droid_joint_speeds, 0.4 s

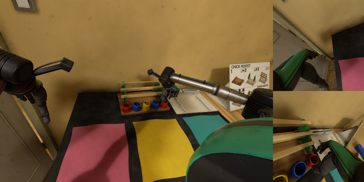R joints 29 82 -29 98 45 -86 95, 453 -572 873, 0 0 -100, 17 -99 0, 48, tips 15 15 125, 24 78 126, 6 79 126, -10 40 66, -21 39 59. L joints 61 2 -40 100 13 -110 43, 539 -14 1006, 0 0 -100, -100 0 0, 96, tips 15 12 123, 21 -106 124, 4 -106 125, -13 -107 122, -28 -104 102. Torso joints 232. Base. Head -38 28. Camera 134 -56 1302, 62 -54 -56, -61 -79 9

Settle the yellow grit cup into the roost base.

[-0.24, 1.00, -0.36, 0.38, 0.58, 1.02, -0.07, 0.50, 0.000, 0.000, 0.000, 0.000, 0.000, 0.000, 0.000, 0.000, 0.000, 0.000, 0.000, 0.000, 0.000, 0.000, 0.000, 0.00, 0.00, 0.00, 0.00, 0.00, 0.00, 0.00, 0.00, 0.000, 0.000, 0.000, 0.000, 0.000, 0.000, 0.000, 0.000, 0.000, 0.000, 0.000, 0.000, 0.000, 0.000, 0.000, 0.000, 0.000, 0.000, 0.000, 0.00, 0.00]
